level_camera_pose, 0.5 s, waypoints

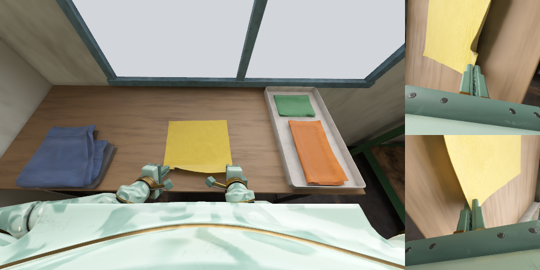R 106 601 183, 1 74 67, 1 -67 74, 2. L -148 602 186, 27 71 65, 0 67 -74, 2. Base. Head 0 60. Camera 1410, 0 87 50, 100 0 0
R527650296501574567501433574002 L463651296527571565500567426002 B500500500 E500500

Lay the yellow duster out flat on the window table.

R527650296500575567501433575017 L463650296527572564500567425017
